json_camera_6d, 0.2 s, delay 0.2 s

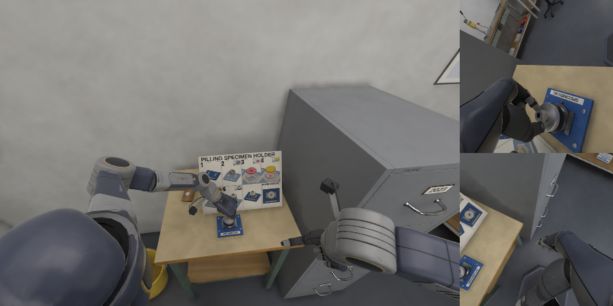R 193 244 448, -49 49 72, 87 28 40, 96, tips 15 -12 123, 21 106 124, 4 106 125, -13 107 122, -28 104 102. L -4 291 780, 12 63 77, -86 -31 40, 8, tips 14 -31 124, 16 -62 126, 6 -45 63, -10 -43 56, -22 -42 50. Base. Camera 790, 0 -78 -62
{"right": {"position": [0.193, 0.244, 0.448], "rotation": [0.005, -0.828, 0.561, 0.873, 0.277, 0.402], "gripper": 0.096, "thumb": [0.015, -0.012, 0.123], "index": [0.021, 0.106, 0.124], "middle": [0.004, 0.106, 0.125], "ring": [-0.013, 0.107, 0.122], "little": [-0.028, 0.104, 0.102]}, "left": {"position": [-0.004, 0.291, 0.780], "rotation": [-0.490, 0.714, -0.501, -0.863, -0.315, 0.396], "gripper": 0.008, "thumb": [0.014, -0.031, 0.124], "index": [0.016, -0.062, 0.126], "middle": [0.006, -0.045, 0.063], "ring": [-0.010, -0.043, 0.056], "little": [-0.022, -0.042, 0.050]}, "base": [0.000, 0.000, 0.000]}

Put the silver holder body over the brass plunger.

{"right": {"position": [0.192, 0.244, 0.448], "rotation": [0.005, -0.828, 0.561, 0.873, 0.277, 0.401], "gripper": 0.096, "thumb": [0.015, -0.012, 0.123], "index": [0.021, 0.106, 0.124], "middle": [0.004, 0.106, 0.125], "ring": [-0.013, 0.107, 0.122], "little": [-0.028, 0.104, 0.102]}, "left": {"position": [-0.004, 0.298, 0.784], "rotation": [-0.490, 0.714, -0.500, -0.862, -0.315, 0.396], "gripper": 0.000, "thumb": [0.016, -0.038, 0.123], "index": [0.017, -0.055, 0.124], "middle": [0.006, -0.045, 0.063], "ring": [-0.010, -0.044, 0.055], "little": [-0.022, -0.042, 0.050]}, "base": [0.000, 0.000, 0.000]}
